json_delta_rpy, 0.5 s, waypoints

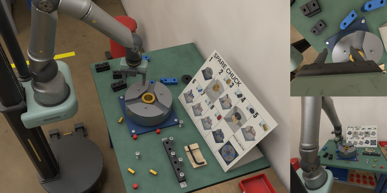R 404 -99 134, 0 0 -100, 90 -44 0, 74. Base. Camera 155 -968 1140, 21 59 -78, 95 -31 1

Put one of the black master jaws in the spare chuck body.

{"arm": {"position": {"x": -48.0, "y": 94.6, "z": -50.0}, "rotation": {"roll": 0.3, "pitch": 0.5, "yaw": 32.9}, "grip": 0.80}, "base": {"forward": 0.0, "left": 0.7, "turn_left": 0.0}}
